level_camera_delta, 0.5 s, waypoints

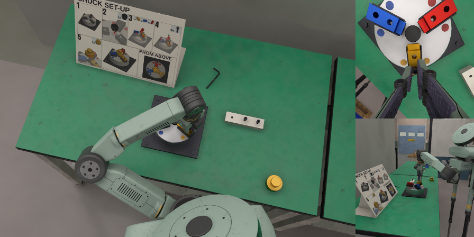R 56 1283 434, 0 100 0, 73 0 68, 8. Base. Camera 2256, 1 94 34, 100 -1 0

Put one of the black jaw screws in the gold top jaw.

R499500501500637500492 B500500500
